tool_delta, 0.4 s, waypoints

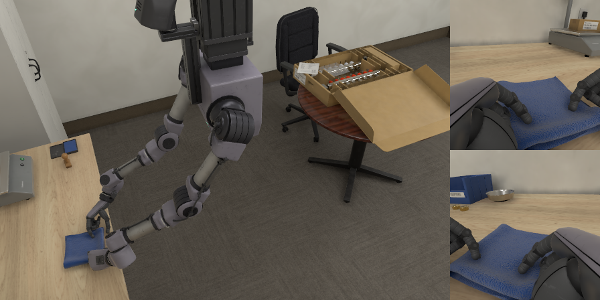R -593 1300 1004, 20 78 -60, -92 -7 -39, 30, tips 15 16 125, 23 77 126, 5 44 74, -11 40 66, -27 38 60. L -558 1298 897, -19 77 60, 97 7 22, 30, tips 15 -16 124, 23 -77 126, 5 -43 74, -11 -40 66, -27 -38 59. Base. Camera 1322, -3 65 76, 100 4 0

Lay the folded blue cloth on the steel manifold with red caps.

R496500506500500500499t500500500i500500500m500500501r500500500l500500500 L495500506500500500501t500500500i500500500m500500500r500500500l500500500 B500500500
